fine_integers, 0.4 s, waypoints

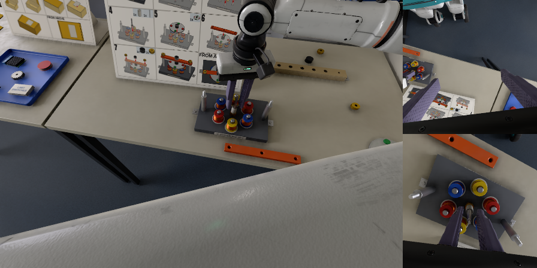R 462 -201 72, 0 0 -100, 13 99 0, 28. L 397 190 482, 0 0 -100, 0 100 0, 128. Base. Head -14 60. Camera 135 -16 510, 49 -12 -87, -24 -97 0
46202,-20094,7205,-1980,-31327,16,2782,39711,18994,48180,-29,31415,-19,12800,0,0,0,-2374,10472

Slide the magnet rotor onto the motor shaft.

43934,-22840,14449,-623,-31412,0,4182,39739,19018,48178,-30,31414,-19,12800,-3,6,-1,-2368,10468
